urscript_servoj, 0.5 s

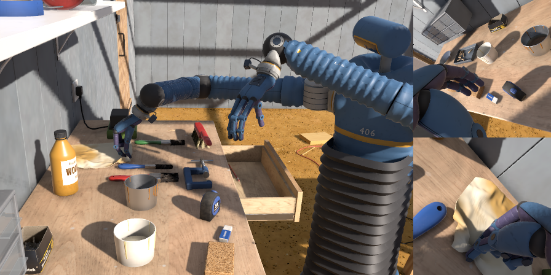R joints 89 71 -73 96 56 -83 66, 772 -624 174, -2 3 -100, 74 -67 -4, 0, tips 16 37 143, 14 51 142, 6 36 78, -9 34 61. L joints 109 13 -75 93 65 -99 74, 741 -139 386, 0 0 -100, -100 0 0, 116, tips 15 27 139, 23 -111 142, 6 -111 142, -10 -112 137. Torso joints 240. Camera 1622 431 742, -73 -59 -35, -64 77 3
servoj([1.5469, 1.2450, -1.2745, 1.6709, 0.9750, -1.4490, 1.1457]) # right
rq_move(255) # right
set_thumb([0.016, 0.037, 0.143]) # right
set_index([0.014, 0.051, 0.142]) # right
set_middle([0.006, 0.036, 0.078]) # right
set_ring([-0.009, 0.034, 0.061]) # right
servoj([1.9059, 0.2268, -1.3122, 1.6168, 1.1297, -1.7239, 1.2988]) # left
rq_move(0) # left
set_thumb([0.015, 0.027, 0.139]) # left
set_index([0.023, -0.111, 0.142]) # left
set_middle([0.006, -0.111, 0.142]) # left
set_ring([-0.010, -0.112, 0.137]) # left
set_torso([0.240])

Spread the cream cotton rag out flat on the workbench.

servoj([1.5803, 1.2441, -1.2450, 1.7006, 0.9647, -1.5066, 1.1344]) # right
set_thumb([0.018, 0.069, 0.136]) # right
set_index([0.020, 0.024, 0.127]) # right
set_middle([0.007, 0.036, 0.074]) # right
set_ring([-0.009, 0.036, 0.057]) # right
servoj([1.9060, 0.2282, -1.3115, 1.6186, 1.1300, -1.7241, 1.2993]) # left
